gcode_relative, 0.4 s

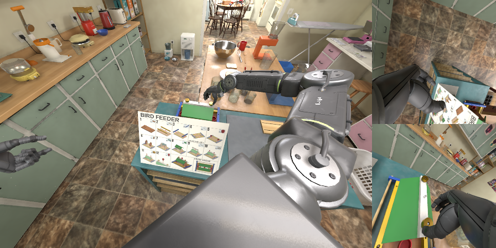R 498 -486 186, 0 0 -100, 99 17 0, 44, tips 13 11 104, 18 68 105, 3 68 105, -11 68 102, -24 69 92. L 504 201 356, 22 -89 -40, 2 -41 91, 25, tips 13 -13 105, 13 -66 106, 6 -37 62, -8 -34 56, -18 -33 50. Base. Head -35 52. Camera 115 -44 686, 50 -35 -79, -57 -82 0

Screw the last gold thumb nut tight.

T1 G91 G1 X-2.3 Y-3.3 Z-2.6 A0.1 B0.0 C1.5 S44.8
T2 G91 G1 X0.0 Y0.0 Z0.0 A0.0 B0.0 C0.0 S25.4
